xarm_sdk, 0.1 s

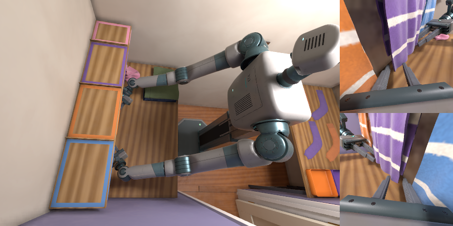R 803 -47 96, 55 72 -42, 79 -61 0, 46. L 800 163 89, 56 -71 -42, -78 -62 0, 46. Base. Camera 577 339 1202, -16 -35 -92, -98 -1 17
right.set_servo_cartesian([802.9, -47.2, 96.1, -179.8, -65.1, 52.3])
right.set_gripper_position(303)
left.set_servo_cartesian([799.8, 163.3, 89.5, 179.7, -64.9, -51.4])
left.set_gripper_position(303)
base.move(0.0, 0.0, 0.0)

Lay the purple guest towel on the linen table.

right.set_servo_cartesian([801.7, -46.2, 95.8, -180.3, -65.0, 52.7])
left.set_servo_cartesian([798.4, 162.2, 89.6, 180.2, -65.0, -51.8])
base.move(0.2, 0.1, 0.0)
